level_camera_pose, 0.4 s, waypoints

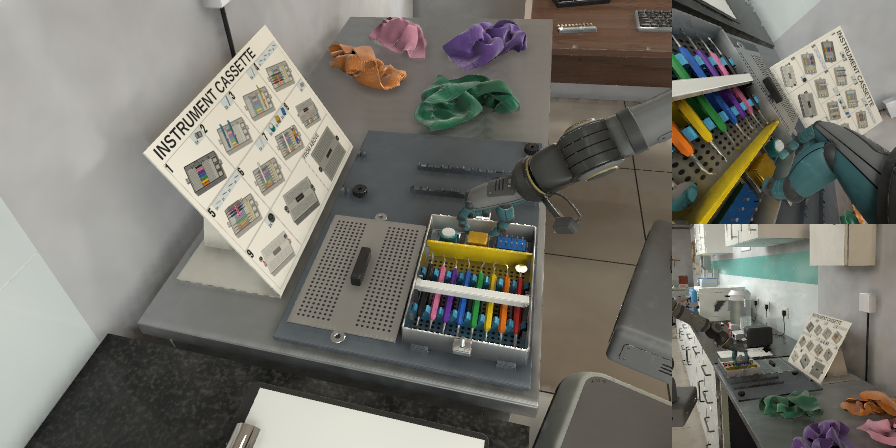R 166 589 618, -4 98 22, -96 -10 27, 20, tips 13 17 104, 12 61 105, 5 38 52. Base. Camera 642, -7 67 74, 99 11 0
R542647404496598522404490527020t500500500i500500500m500500500 B500500500

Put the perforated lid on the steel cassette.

R542644405496598522404490527020t500499500i500501500m500499508
